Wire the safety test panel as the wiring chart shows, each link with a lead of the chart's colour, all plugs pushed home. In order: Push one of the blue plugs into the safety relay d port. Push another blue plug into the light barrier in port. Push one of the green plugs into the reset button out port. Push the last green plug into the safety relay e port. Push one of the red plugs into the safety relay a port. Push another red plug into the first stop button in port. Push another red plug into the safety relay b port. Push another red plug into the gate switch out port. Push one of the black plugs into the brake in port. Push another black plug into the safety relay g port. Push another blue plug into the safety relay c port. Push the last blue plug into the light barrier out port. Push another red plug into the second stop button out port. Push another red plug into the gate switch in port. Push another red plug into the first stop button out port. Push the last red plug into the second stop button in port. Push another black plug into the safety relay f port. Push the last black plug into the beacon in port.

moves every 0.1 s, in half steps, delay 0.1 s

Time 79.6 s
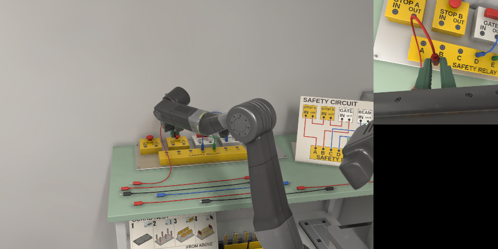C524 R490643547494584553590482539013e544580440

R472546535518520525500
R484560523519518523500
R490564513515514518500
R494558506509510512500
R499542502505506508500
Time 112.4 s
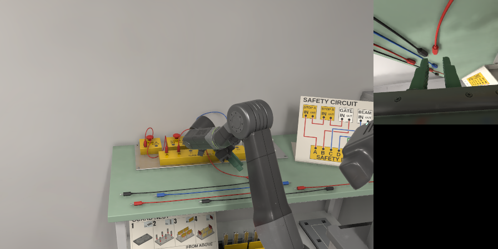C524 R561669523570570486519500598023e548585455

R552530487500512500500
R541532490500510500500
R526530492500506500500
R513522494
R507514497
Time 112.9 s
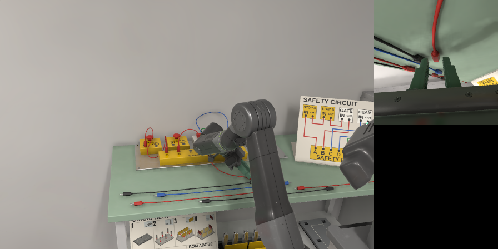C524 R571677521569570480527501596023e551586459

hold
hold
R501498498500500500477
hold
hold
hold
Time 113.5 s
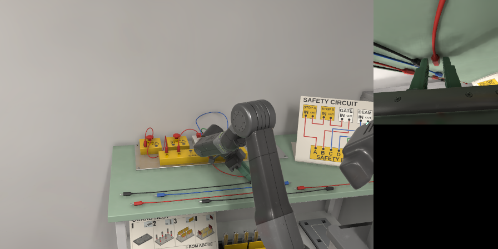C524 R571679521569570480527501596017e551586459

hold
hold
R501488498
R501474498502502501500
R498454503506504506500
R495442509508506510500
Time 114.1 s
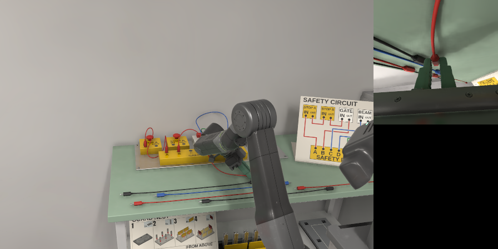C524 R571676521568570480527500596013e552586458

R492434514513508517500
R487434518517512522500
R485434521521514524500
R482436526522514525500
R480440533522514525500
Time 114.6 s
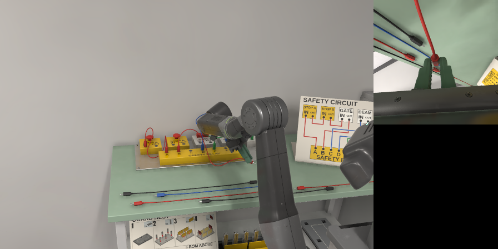C524 R568660525554583485537493593013e557580450

R477444535522514525500
R475448538522514525500
R474450540522514525500
R470460545524514526500
R468472549524514526500
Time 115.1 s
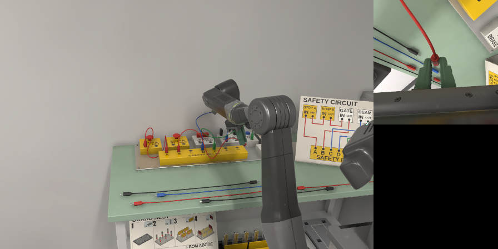C524 R562645536532595498551485585013e561578447

R468486553521514527500
R465498558521514527500
R464504560524516526500
R462504559524514526500
R462502559524514526500
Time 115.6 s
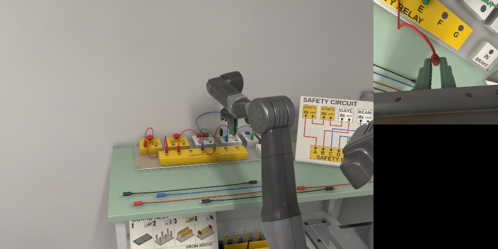C524 R552642551510598515566482573013e561580451

R464504560524514526500
R464506560522514525500
R464506560521514527500
R464506560524514526500
R466508557524514526500
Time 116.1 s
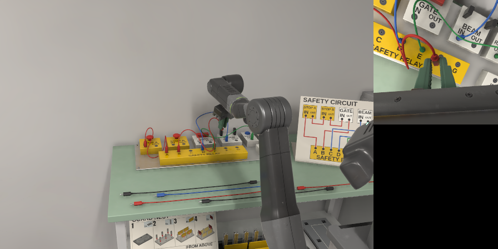C524 R542643568490593535579486560013e561582456

R469520547524514526500
R476534539524514526500
R482548529522514525500
R488558521521514524500
R492558514516510519500
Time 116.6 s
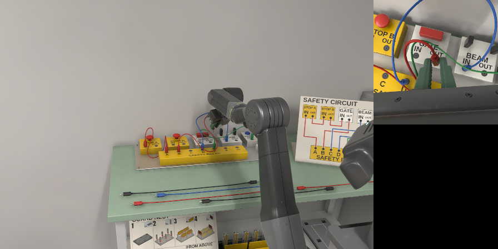C524 R535651580476580555588495546013e560583458

R494552506512506512500
R497538501506504506500
R498524499
R501510498
hold
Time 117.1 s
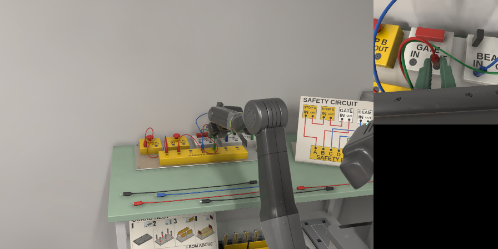C524 R533663583471571564591500541013e560585460

hold
hold
R499500497
R499504497
R499510497
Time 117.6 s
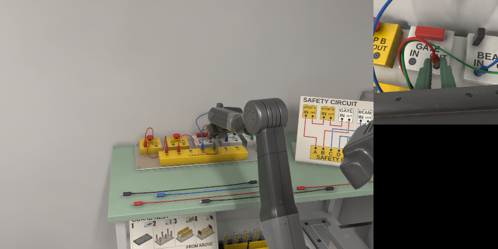C524 R533663583471572564591500541013e560585460

R501514498
R501518498
R501522498
R501526498
R501526498
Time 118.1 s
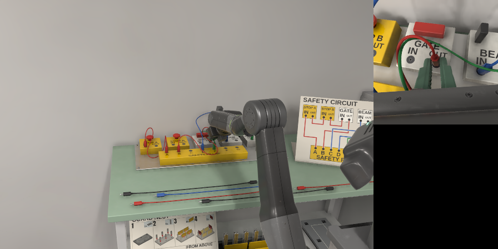C524 R533667583471571565591500541013e559585461

R501524498
hold
R501504498
R501496498
R501494498
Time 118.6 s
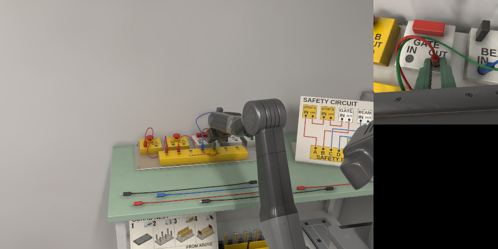C524 R533668583471571564591500541013e559586462

hold
hold
R499494497500500500510
hold
hold
hold
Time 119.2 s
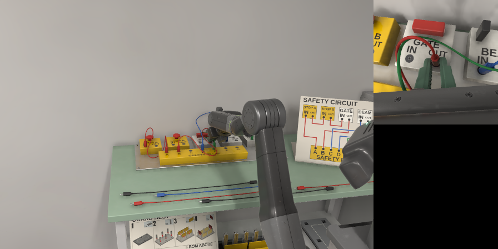C524 R533668583471572563591500541013e559586462

hold
hold
R503496495
R506484490
R510466480501498498500
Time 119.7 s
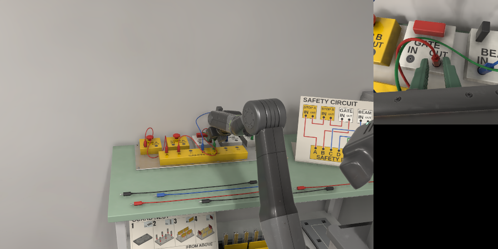C524 R533667582471572563591500541022e559586461

R515446467503496495500
R521430454505490491500
R524422444507484485500
R526422441509478482500
R526424437509476477500
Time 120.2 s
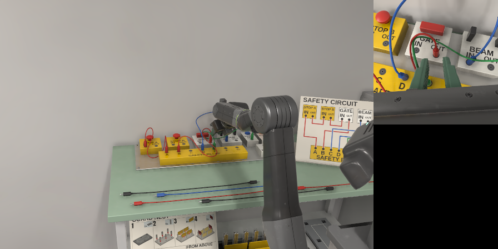C524 R538653573472572564588493547023e564578449

R525432431510474476500
R522446420510474476500
R519464411509474477500
R517476403509474477500
R514486406507476476500
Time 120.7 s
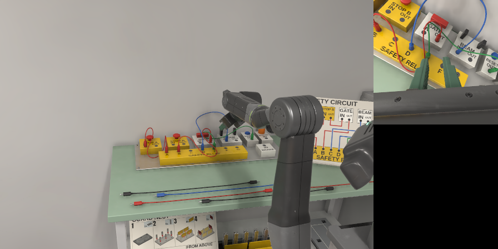C524 R544637553472572564570471565023e570571426

R514494415504478474500
R511508434498480473500
R512518456490486470500
R511526469484490469500
R512530477482490468500
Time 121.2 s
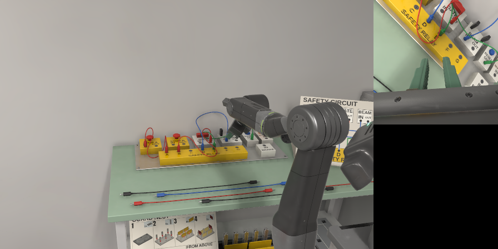C524 R547637533478578559547456576023e575569410

R512530479483492466500
R512530479483492466500
R513530478483492466500
R515530479482492468500
R515530479482492468500
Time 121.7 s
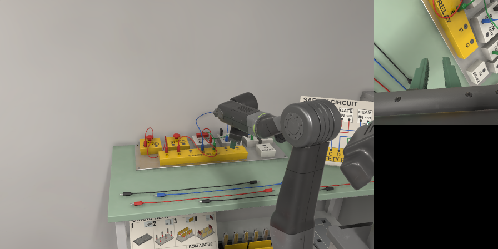C524 R551645527500590544527457586023e573570415

R513530478483490466500
R513528478483490466500
R513530478483492466500
R513530478483492466500
R513530478482492468500
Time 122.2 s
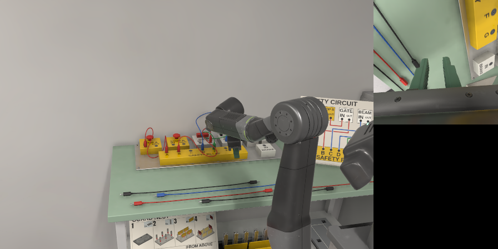C524 R554653522525592530508467594023e568570421

R513528478482492468500
R515528479483492466500
R512530479483492466500
R511530481483492466500
R511530481482492468500
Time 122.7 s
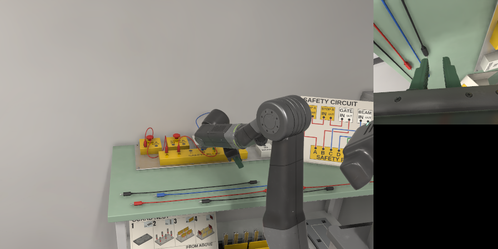C524 R558661516550584519492483598023e561573429

R513528482484492469500
R511524486487492476500
R507516488491494483500
R504508493495498490500
hold
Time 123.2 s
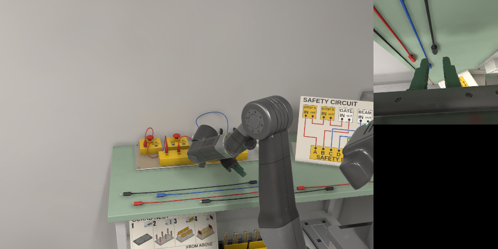C524 R560668512569572512483499599023e554576437

hold
hold
R514506499
R527514502
R544524505
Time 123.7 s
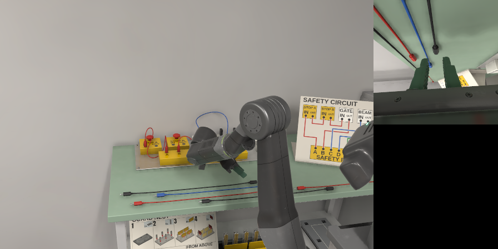C524 R561669512570570512483501599023e554576438

R551530508
R545532506500502500500
R528530503
R513522501
R505514499
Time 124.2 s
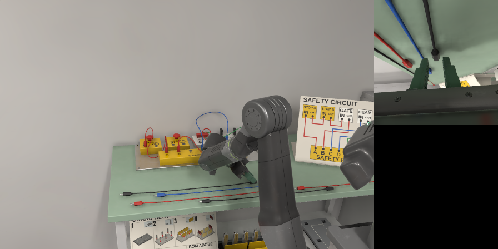C524 R572677513570571510484501599023e555577442

hold
hold
hold
R501500498500500500477
hold
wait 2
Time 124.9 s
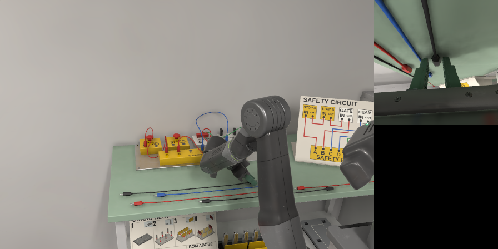C524 R572679513570570511484501599023e555578443

hold
hold
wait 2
R502486501
R503472499502500501500
R505454499504504505500
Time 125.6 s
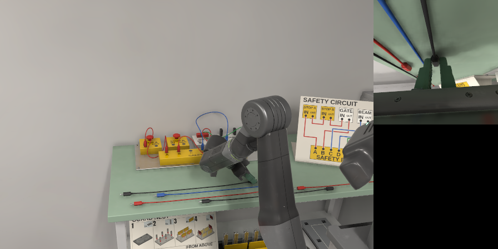C524 R572677514570571511484501599013e555577442

R509442501508508510500
R515436502511514516500
R521438501515520521500
R524440503516522524500
R527446505518522525500
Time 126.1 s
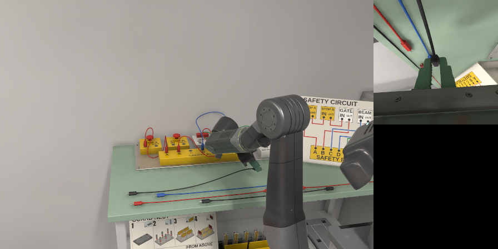C524 R576662514561578510497489599013e563573432

R536460506518522525500
R546474509518522525500
R548484517518520525500
R547488523519520523500
R535484535519522523500
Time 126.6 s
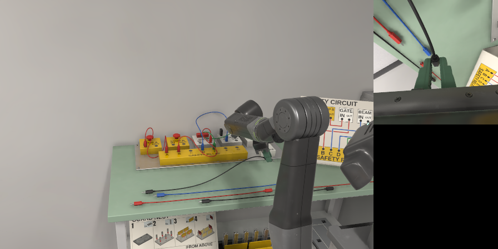C524 R587654517544589514521475595013e571571424

R520478545518522525500
R510474553518522525500
R507472558518522525500
R507470558518522525500
R507470558518520525500
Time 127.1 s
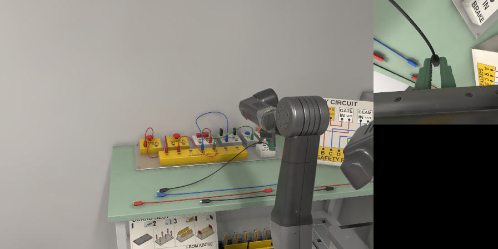C524 R592648531526594522546468583013e573571428

R505472557520520526500
R505474557520522526500
R507480558518522525500
R506490560518522525500
R507498562520522526500
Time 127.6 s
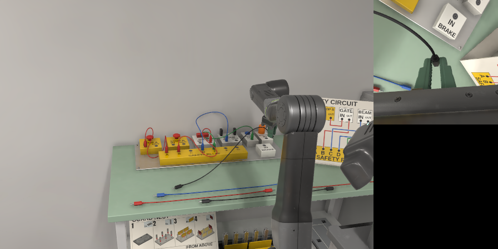C524 R593642547509594534569469566013e575573436

R507504562521522524500
R507506562519520523500
R507506562518520525500
R506508560520522526500
R505512557520522526500
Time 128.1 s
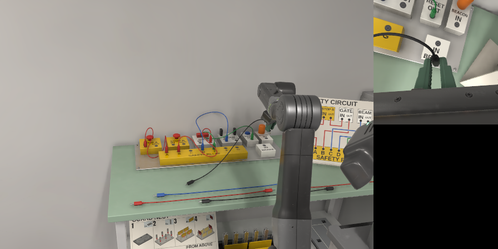C524 R595643564497587549586478546013e577576445

R504522547518522525500
R503534537518522525500
R503548523518520525500
R503554514519520523500
R502556508515516518500
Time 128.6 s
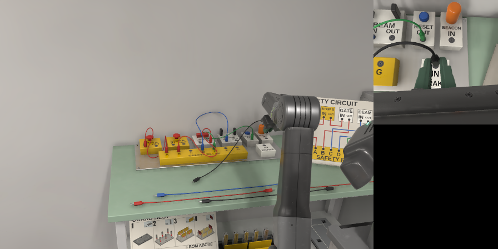C524 R597653575489576564597493525013e580579452

R500550504509510512500
R500536500
R499520497502502501500
R499510497
hold
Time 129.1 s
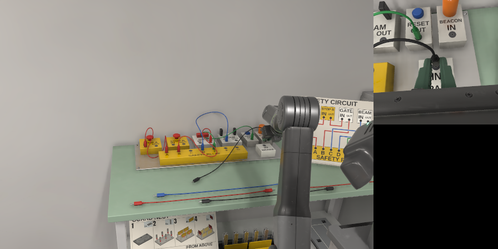C524 R597663576488571569598500518013e581581455

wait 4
R497496498
hold
hold
hold
R501502498
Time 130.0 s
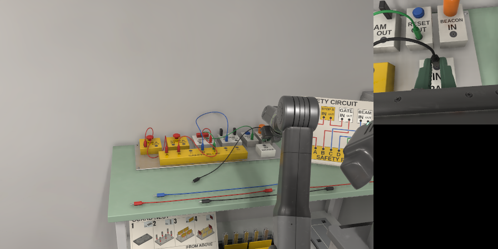C524 R596663576488571569598499518013e581581455

R501508498
R499512497
R499512497
R499516497
R499524497499500502500
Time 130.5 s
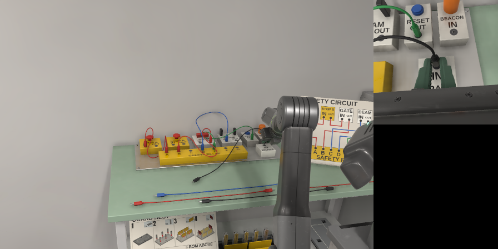C524 R596666577488571569598499518013e581581456

R499526497
R499526497
hold
hold
R499506497
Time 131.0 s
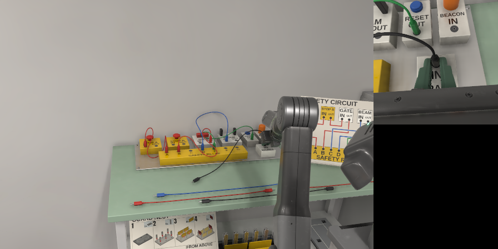C524 R596668577487570570598500518013e581582457

R499498497
R499496497
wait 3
R499496497500500500510
hold
hold
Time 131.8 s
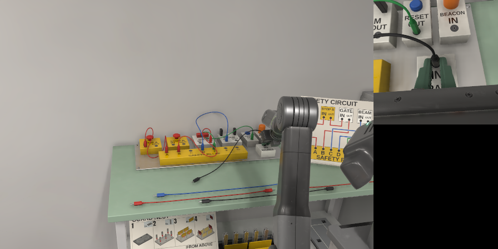C524 R596668577487571569598500518013e581582457

hold
R499496497
hold
R499496497
R501488491
R502476485
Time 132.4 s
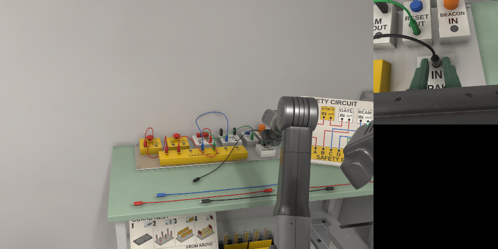C524 R596668576487572569598500518023e581582457

R505458473501502503500
R506442459499506506500
R508428449498512511500
R509424442497518517500
R509424438497522521500
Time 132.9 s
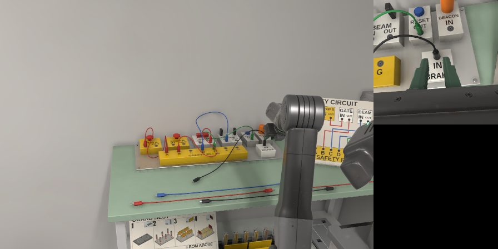C524 R598656568487571569599505513023e581576445

R504426435494524525500
R487436436494526525500
R467450438494526525500
R444466441496524523500
R429478443494522522500
